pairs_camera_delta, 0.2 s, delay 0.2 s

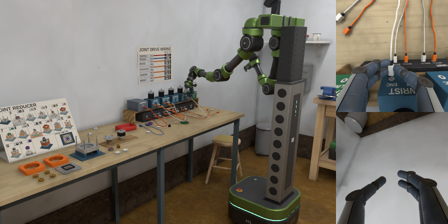R 767 -415 2882, -22 39 89, -87 33 -36, 25, tips 0 -21 145, 12 20 146, -12 20 146. L 182 -127 2626, 0 98 22, -76 15 -63, 6, tips 0 11 143, 12 -12 145, -12 -13 146. Base. Camera 1443, 0 -97 -24

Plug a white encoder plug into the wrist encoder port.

R: position x=+0 y=+0 z=+0 grip=-1 thumb thumb_x=+0 thumb_y=+0 thumb_z=+0 index index_x=+0 index_y=+0 index_z=+0 middle middle_x=+0 middle_y=+0 middle_z=+0 | L: position x=-2 y=+0 z=+2 rotation rx=+0.4 ry=-0.1 rz=+0.4 grip=-6 thumb thumb_x=+0 thumb_y=-10 thumb_z=-4 index index_x=+0 index_y=+8 index_z=-3 middle middle_x=+0 middle_y=+10 middle_z=-4 | base forward=+0 left=+0 turn_left=+0.0
